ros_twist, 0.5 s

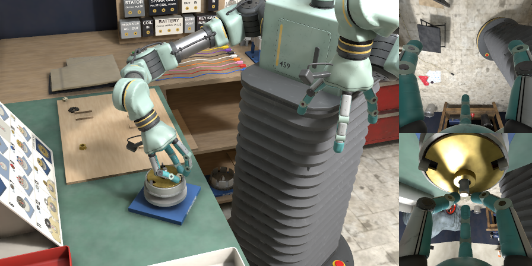R 515 -60 887, -21 50 -84, -96 4 26, 18, tips 0 -19 147, 16 10 147, -12 7 145. L 401 273 1133, 0 0 -100, 0 -100 0, 142, tips 0 82 147, 71 -41 147, -71 -41 147. Base. Camera 1159 589 1601, -62 -57 -54, -68 73 2

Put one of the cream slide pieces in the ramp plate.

right_twist: {linear: {x: 0.007, y: 0.002, z: 0.000}, angular: {x: 0.00, y: 0.00, z: 0.00}}
right_gripper: {position: 0.019}
right_thumb: {thumb_x: 0.000, thumb_y: 0.000, thumb_z: 0.000}
right_index: {index_x: 0.000, index_y: 0.000, index_z: 0.000}
right_middle: {middle_x: -0.002, middle_y: 0.002, middle_z: 0.002}
left_twist: {linear: {x: 0.000, y: 0.000, z: 0.000}, angular: {x: 0.00, y: 0.00, z: 0.00}}
left_gripper: {position: 0.142}
left_thumb: {thumb_x: 0.000, thumb_y: 0.000, thumb_z: 0.000}
left_index: {index_x: 0.000, index_y: 0.000, index_z: 0.000}
left_middle: {middle_x: 0.000, middle_y: 0.000, middle_z: 0.000}
cmd_vel: {linear: {x: 0.000, y: 0.000}, angular: {z: 0.000}}
